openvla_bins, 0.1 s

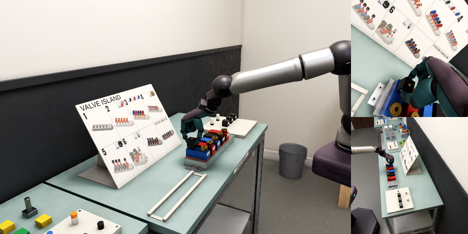R 61 86 993, 3 95 31, -85 -14 50, 14, tips 16 26 124, 16 66 125, 6 45 63, -10 43 56, -22 42 51. Base. Camera 472, -3 -96 -29

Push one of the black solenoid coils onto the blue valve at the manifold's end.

128 130 128 128 128 128 1 128 128 128 128 128 128 128 128 128 128 128 128 128 128 128 128 128 128
